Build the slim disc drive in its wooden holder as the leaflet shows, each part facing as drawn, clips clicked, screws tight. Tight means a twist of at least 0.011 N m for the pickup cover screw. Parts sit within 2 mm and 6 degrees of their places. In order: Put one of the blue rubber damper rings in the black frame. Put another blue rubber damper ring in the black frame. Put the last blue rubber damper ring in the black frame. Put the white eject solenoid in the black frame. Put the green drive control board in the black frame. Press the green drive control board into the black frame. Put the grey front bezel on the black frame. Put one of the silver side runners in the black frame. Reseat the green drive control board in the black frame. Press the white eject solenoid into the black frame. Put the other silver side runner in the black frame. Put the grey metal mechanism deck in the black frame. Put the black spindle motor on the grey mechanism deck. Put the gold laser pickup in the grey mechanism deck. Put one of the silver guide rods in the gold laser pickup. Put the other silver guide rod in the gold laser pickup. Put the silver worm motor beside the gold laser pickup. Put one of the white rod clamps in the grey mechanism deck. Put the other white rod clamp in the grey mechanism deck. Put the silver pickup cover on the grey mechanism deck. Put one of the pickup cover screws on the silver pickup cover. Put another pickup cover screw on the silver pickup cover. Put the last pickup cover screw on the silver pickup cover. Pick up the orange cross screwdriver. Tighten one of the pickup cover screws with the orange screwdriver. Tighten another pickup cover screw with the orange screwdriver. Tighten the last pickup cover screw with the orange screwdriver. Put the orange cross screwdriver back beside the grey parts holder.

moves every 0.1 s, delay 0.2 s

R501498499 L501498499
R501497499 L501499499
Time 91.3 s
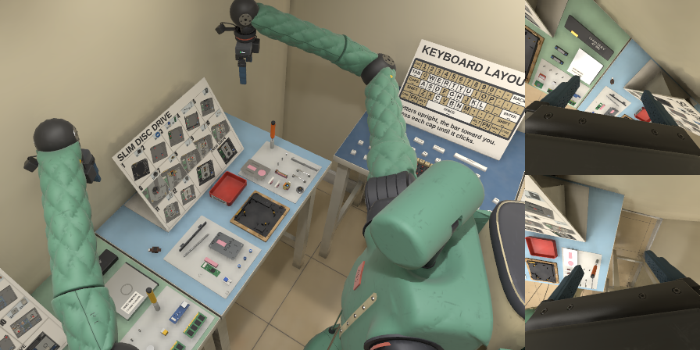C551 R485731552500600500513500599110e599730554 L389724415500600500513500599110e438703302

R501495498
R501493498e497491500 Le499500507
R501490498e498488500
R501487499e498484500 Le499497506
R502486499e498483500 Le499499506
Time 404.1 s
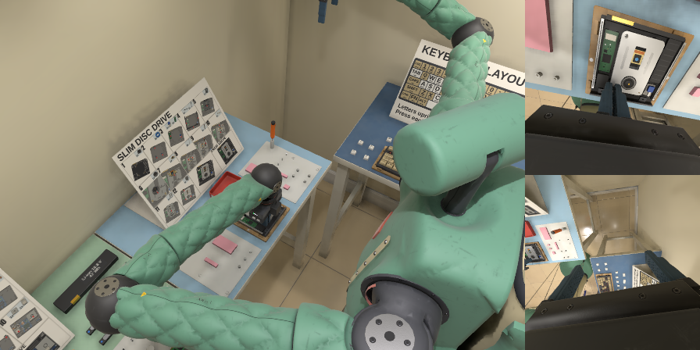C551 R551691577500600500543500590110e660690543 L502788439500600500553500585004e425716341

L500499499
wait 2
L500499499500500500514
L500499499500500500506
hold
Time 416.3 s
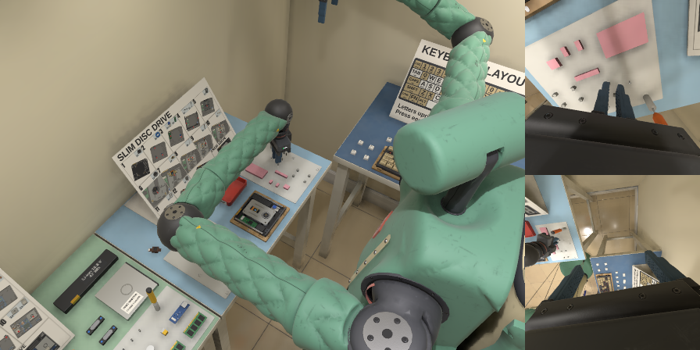C551 R551691577500600500543500590110e660690543 L511787503500600500453500589013e452723391

L493505508500487500500
L493506511501489500500
L494506511501491500500
L496505508500494500500
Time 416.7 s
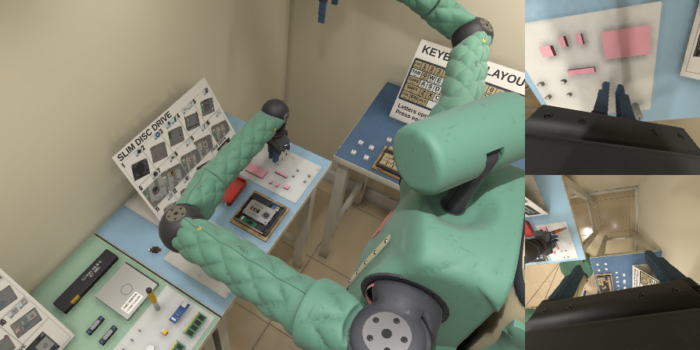C551 R551691577500600500543500590110e660690543 L508789506500600499436501577013e454725392

L497503504500496500500e509508507
hold
hold
hold
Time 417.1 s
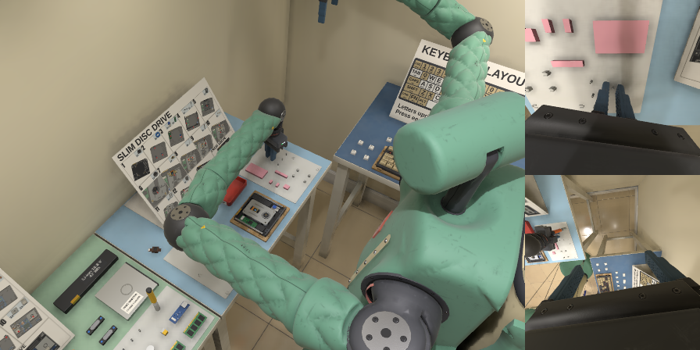C551 R551691577500600500543500590110e660690543 L506792509500600500429501571013e455727393

hold
hold
L501498500
hold
hold
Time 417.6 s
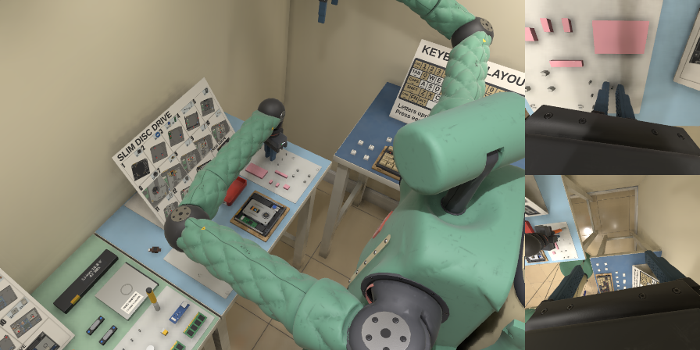C551 R551691577500600500543500590110e660690543 L506792509500600500430500571013e455727393

hold
L500499498500499500500
L500501498500498500497
L500502499500498500507
L500502499
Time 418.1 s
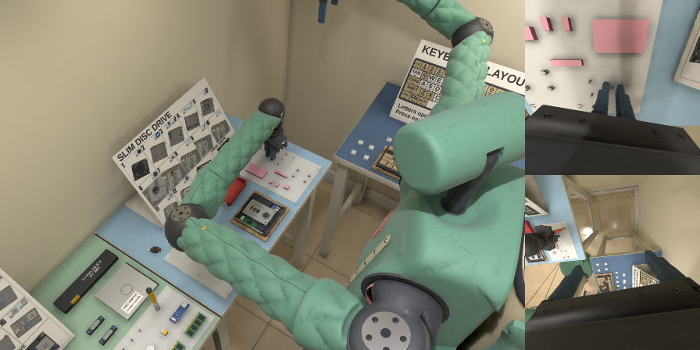C551 R551691577500600500543500590110e660690543 L506792510500600500429500570013e455727393

L500500499500500501514
hold
L501498499501500500485
L501499499501500500484
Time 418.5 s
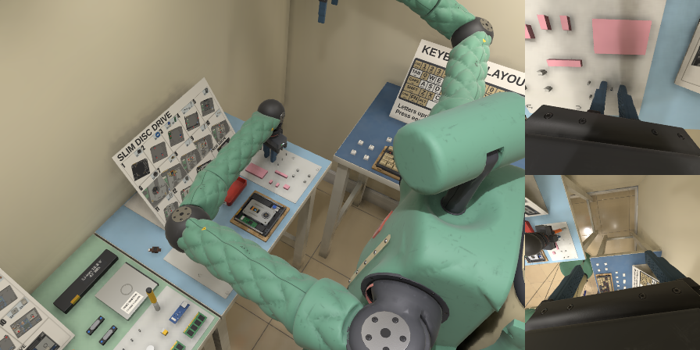C551 R551691577500600500543500590110e660690543 L506793510500600499428500569024e456728394

L500499499500500500500
hold
hold
hold
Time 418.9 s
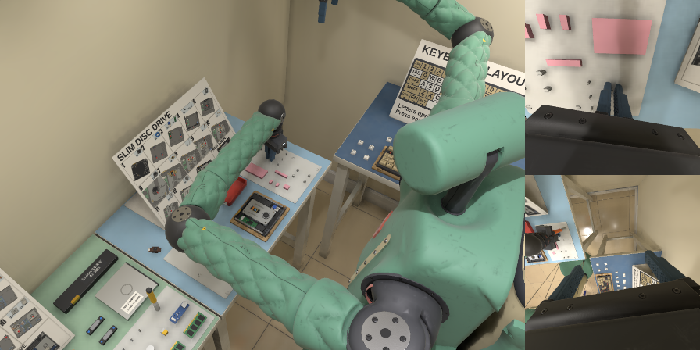C551 R551691577500600500543500590110e660690543 L506793510500600500428500569007e456728394

L501498498
L501498498500500500503
L501498499500500500503
L500498499500500500497
hold
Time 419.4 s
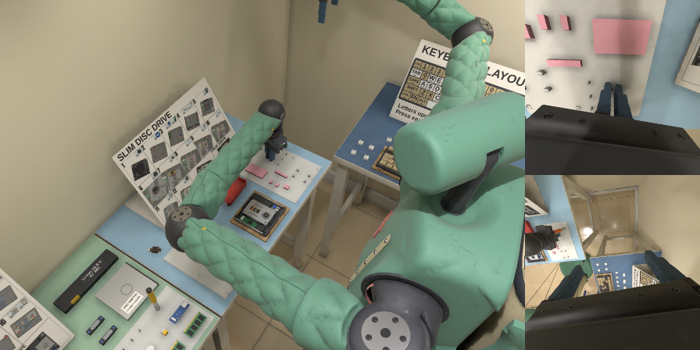C551 R551691577500600500543500590110e660690543 L506793510500600500428500569010e456728394

hold
L501499499501500500497
hold
L501498499500500500500
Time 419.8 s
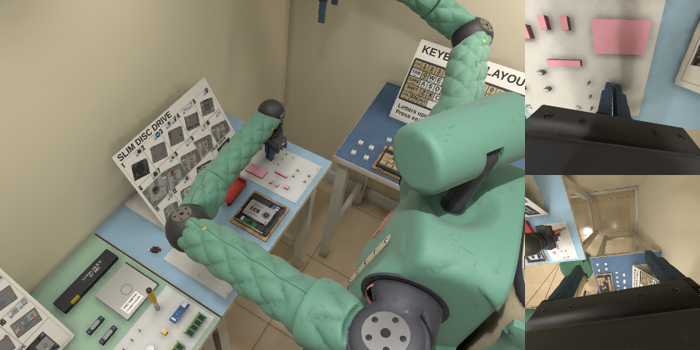C551 R551691577500600500543500590110e660690543 L506793510500600500428500569004e456728393

L500498499500500500508
L500497499
L500495499
L501492497500501500500
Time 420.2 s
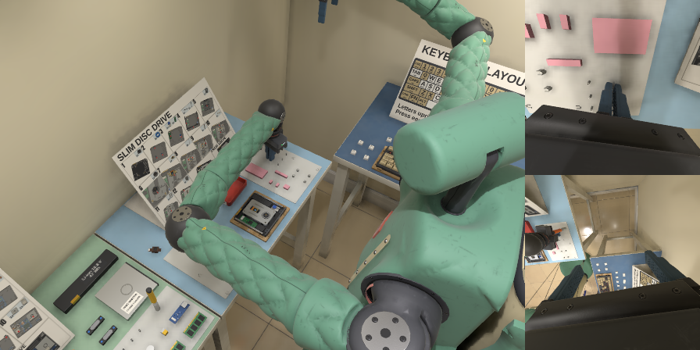C551 R551691577500600500543500590110e660690543 L506793510500600500428500569004e455728393

L502490494500502500500
L502491493500502500500
L501494495
hold
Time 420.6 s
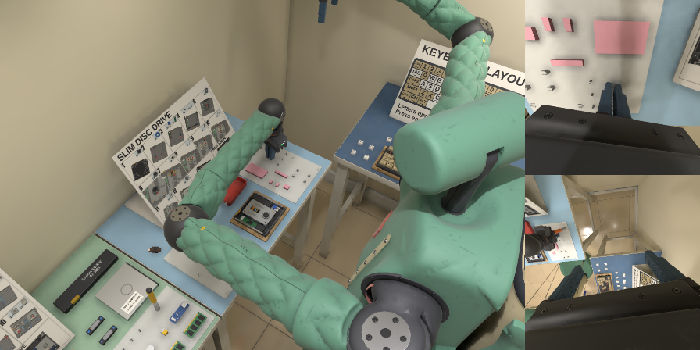C551 R551691577500600500543500590110e660690543 L506790509500600500429500571004e454726393

hold
hold
L502498496500502500500
L504496493500505500500
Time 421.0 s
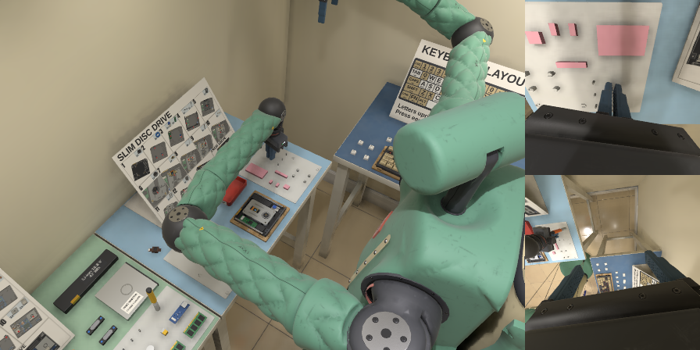C551 R551691577500600500543500590110e660690543 L506790508500600500430500571004e454726393

L506495490500508500500
L507494489500511500500
L509494489500514500500
L510495491500516500500
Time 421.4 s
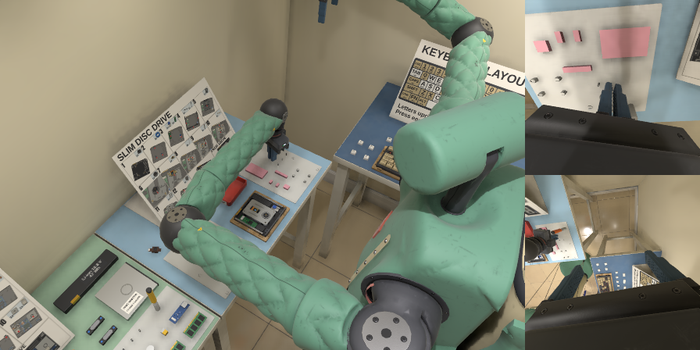C551 R551691577500600500543500590110e660690543 L509788505500600500438500578004e453725391

L510497494500517500500
L509498497500518500500
L509498498500518500500
L509498498500517500500
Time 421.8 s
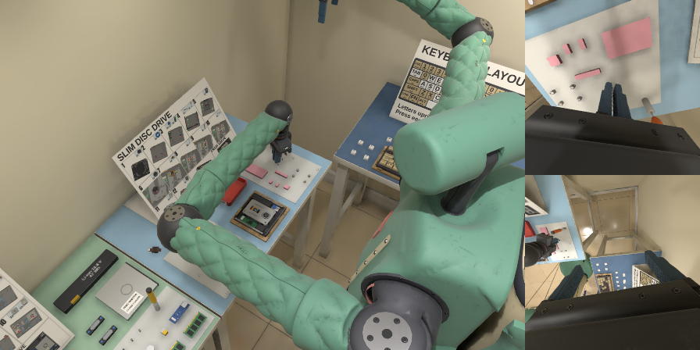C551 R551691577500600500543500590110e660690543 L512787503500600500459500591004e452723391

L509498498500517500500
L509498498500517500500
L509499498500517500500
L508499498500517500500
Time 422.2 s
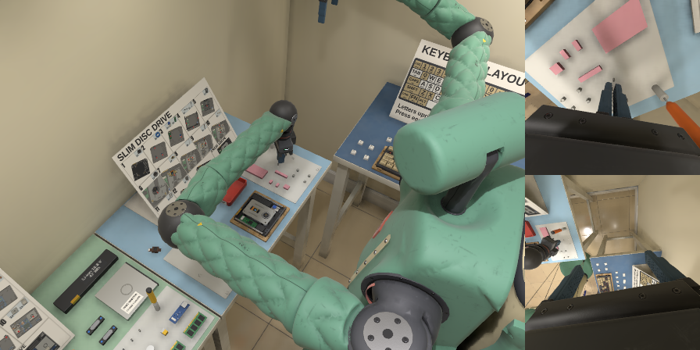C551 R551691577500600500543500590110e660690543 L516787503500600500483500598004e453721393

L508500499500518500500e507503507
L509500500500518500500
L510501501500517500500
L510501501500517500500
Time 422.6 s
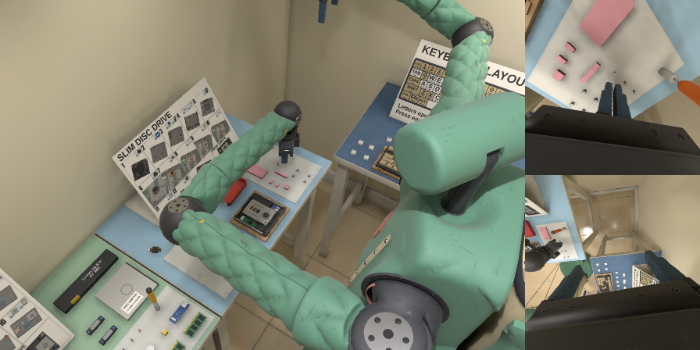C551 R551691577500600500543500590110e660690543 L519788503500600500508500600004e454721395

L511502501501517500500
L511503501501517500500
L510503501500517500500
L510503501500517500500
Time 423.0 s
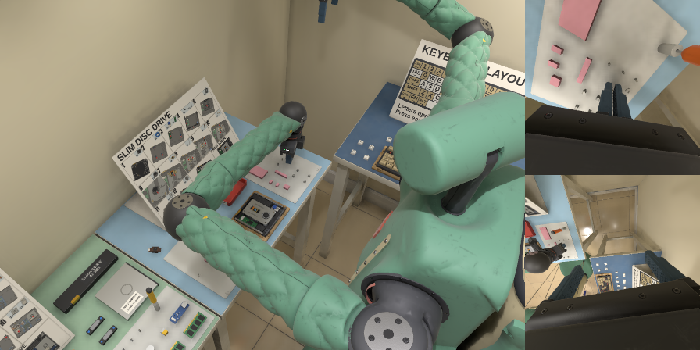C551 R551691577500600500543500590110e660690543 L524789504500600500532500595004e456720397

L509503501500513500500
L507503500500510500500
L504503500500507500500
L502503499
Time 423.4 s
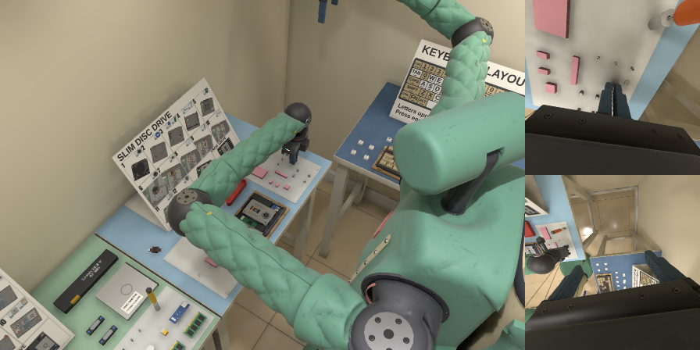C551 R551691577500600500543500590110e660690543 L527791504500600500550500586004e458719399

L501502499500501500500
L500501499
hold
L500499499500500500514
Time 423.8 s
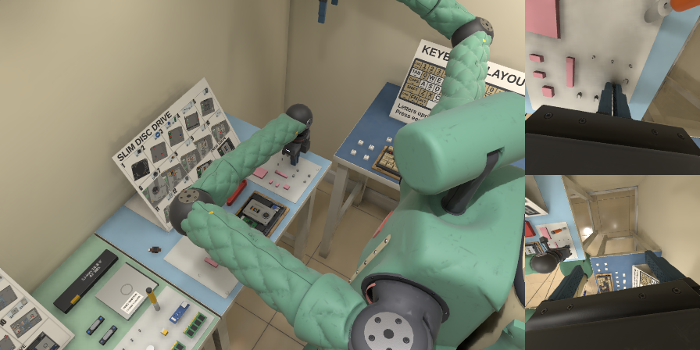C551 R551691577500600500543500590110e660690543 L528793505500600500553500585004e458720400

L500499499500500500504
L500499499500500500506
hold
hold
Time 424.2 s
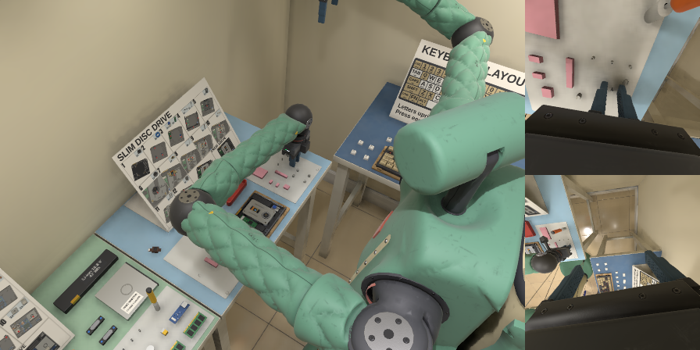C551 R551691577500600500543500590110e660690543 L527793505500600500553500584008e458720400

hold
L500497499
hold
hold
hold
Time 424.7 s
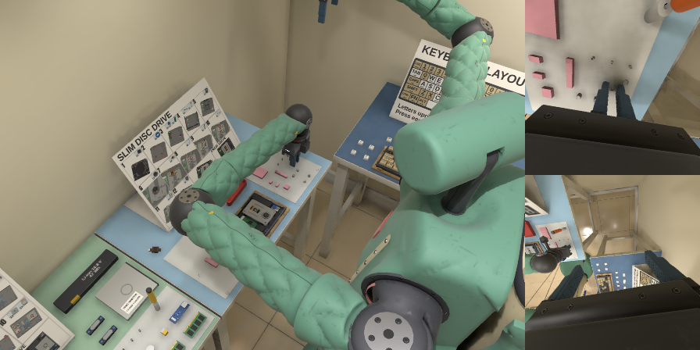C551 R551691577500600500543500590110e660690543 L527793505500600500553500584014e458720400

L501498498502500502500
L501497498503500503500
L500496499504500506500
L500496499505500509500
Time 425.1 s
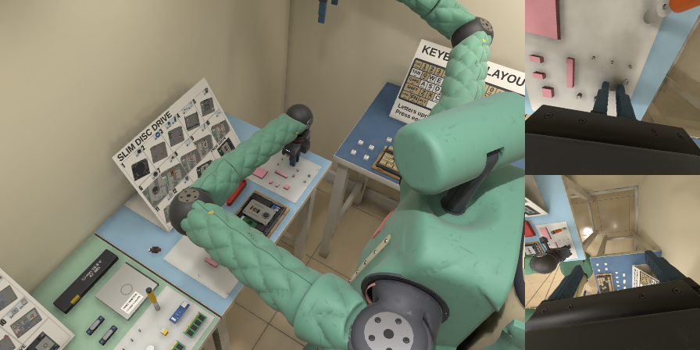C551 R551691577500600500543500590110e660690543 L527793505498600502554500584014e458719400

L500495499507500511500
L500495499509500513500
L500495499509500514500
L501496498509500514500e509491511
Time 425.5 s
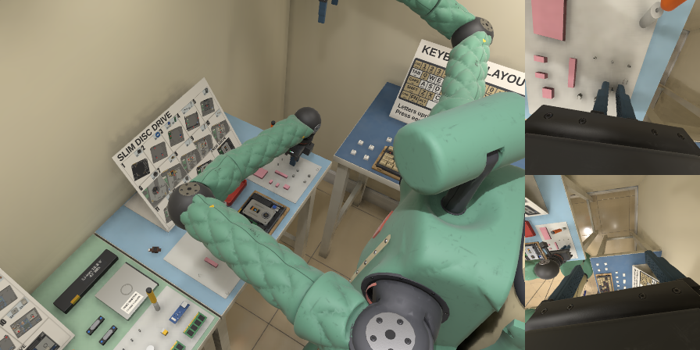C551 R551691577500600500543500590110e660690543 L527792505486599509553500585014e458715401

L500496499509500513500
L500497499509500513500
L500497499508500513500
L501497499508500514500
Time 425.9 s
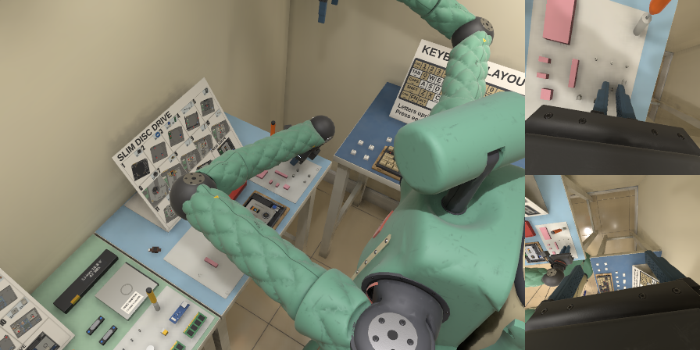C551 R551691577500600500543500590110e660690543 L527790505464591523553499585014e460708405

L501497499509500514500
L501497499509500514500
L501497499509500514500
L500497499509500513500
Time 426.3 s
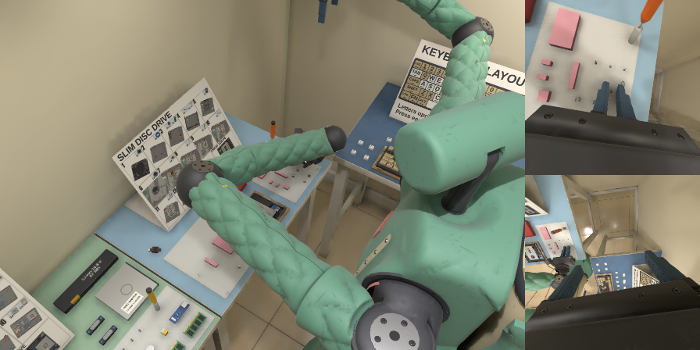C551 R551691577500600500543500590110e660690543 L527790505447578534554500584014e465702410

L501497498509500513500e517499514
L501498498508500513500e517504513
L502498498507500512500e514515509
L501498498506500511500e508523503
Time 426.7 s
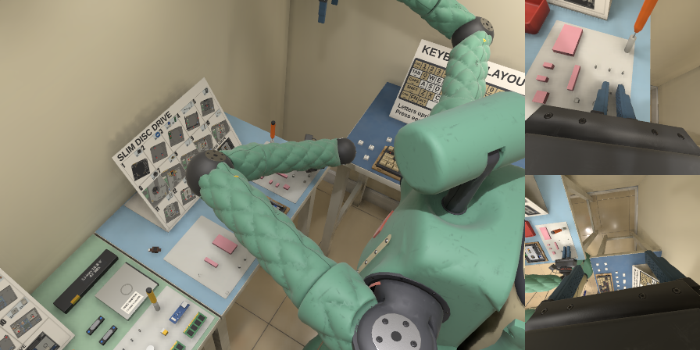C551 R551691577500600500543500590110e660690543 L527790505434562542554500584014e471701415

L501498498505500508500e506523501
L501498498504500505500e505516501
hold
hold
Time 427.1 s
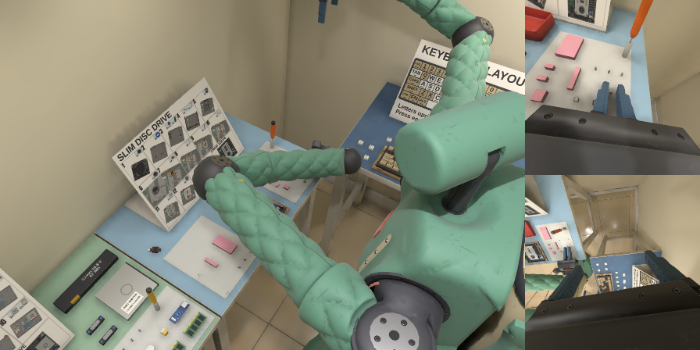C551 R551691577500600500543500590110e660689543 L527789505427551546554500584014e472707415

hold
L500500500502500504500e505514501
L500502500504499506496e506523500
L500504499504499505500e506522500
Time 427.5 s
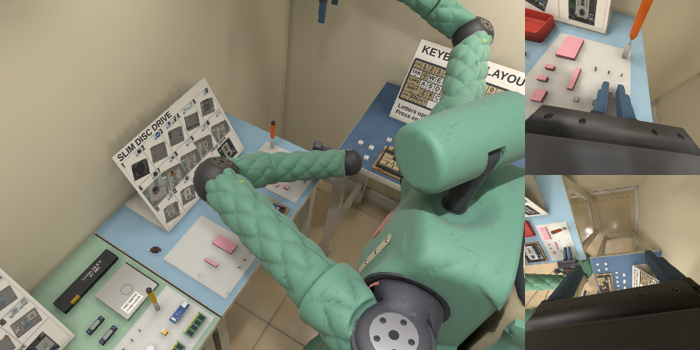C551 R551691577500600500543500590110e660689543 L527789505426548547554500584014e473709415

L499503499502500504500e505514501
L499501499
hold
hold
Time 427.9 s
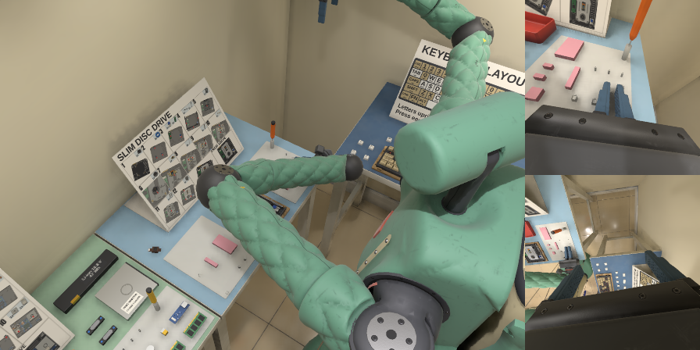C551 R551691577500600500543500590110e660690543 L527791505423542548553500585010e474715415

hold
hold
L501499499500500500503
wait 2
L501499499500500500495
hold
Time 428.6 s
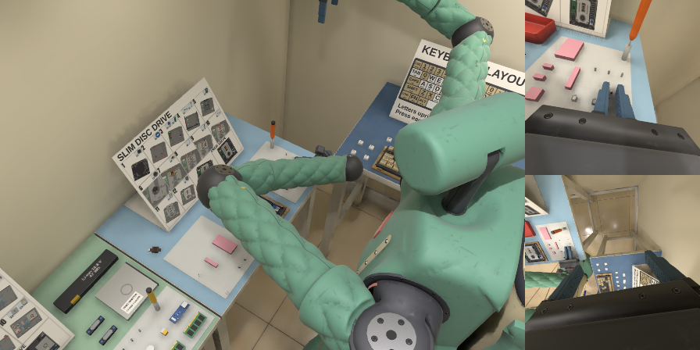C551 R551691577500600500543500590110e660690543 L527791505423542548553500585013e474715415

hold
L500499498500500499500
hold
hold
